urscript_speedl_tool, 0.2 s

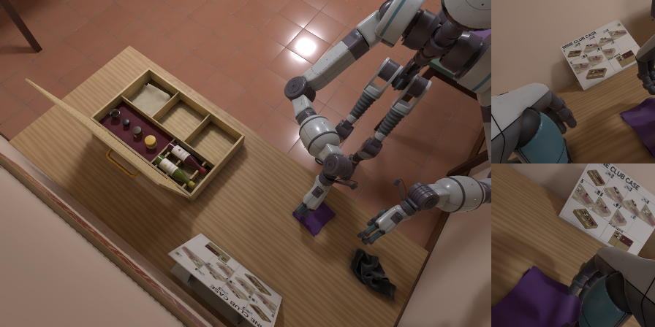R 380 1316 383, 1 100 1, -69 2 -73, 49, tips 21 24 153, 30 93 155, 6 93 154. L 601 1269 275, -32 94 -11, 63 30 71, 65, tips 21 -16 153, 30 -100 155, 6 -101 155. Base. Camera 2197, 7 91 40, 100 -8 0

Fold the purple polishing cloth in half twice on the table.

speedl(in_tool([0.065, -0.007, 0.015, -0.04, -0.03, 0.09]), a=5) # right
rq_move(144) # right
set_thumb([0.000, -0.005, 0.000]) # right
set_index([0.000, 0.005, 0.000]) # right
set_middle([0.000, 0.001, 0.000]) # right
speedl(in_tool([0.004, -0.001, -0.004, 0.02, -0.01, 0.00]), a=5) # left
rq_move(109) # left
set_thumb([0.000, 0.008, 0.000]) # left
set_index([0.000, -0.005, 0.000]) # left
set_middle([0.000, -0.001, 0.000]) # left
set_base([0.000, -0.002, 0.00])
